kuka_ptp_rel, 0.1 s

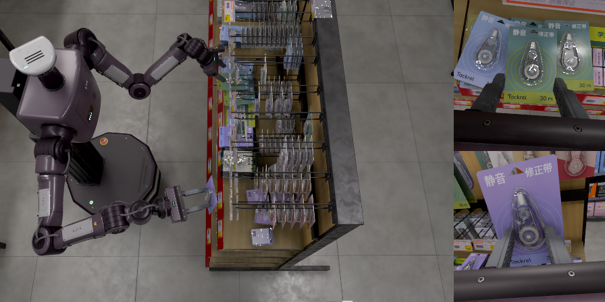R joints 19 78 9 109 -40 -1 94, 613 -358 1216, 92 35 -18, 33 -94 -11, 40. L joints 36 -9 28 98 -69 -101 45, 622 282 959, 55 4 -83, 9 -100 1, 64. Torso joints 680. Base. Camera 689 -689 2490, -1 37 -93, 100 8 2

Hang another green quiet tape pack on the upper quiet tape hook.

R: PTP_REL {A1 -0.12, A2 -0.04, A3 0.14, A4 0.03, A5 -0.04, A6 -0.01, A7 -0.02}
R: GRIP(33.3)
L: PTP_REL {A1 -0.80, A2 3.25, A3 -3.01, A4 -2.10, A5 0.62, A6 3.42, A7 2.59}
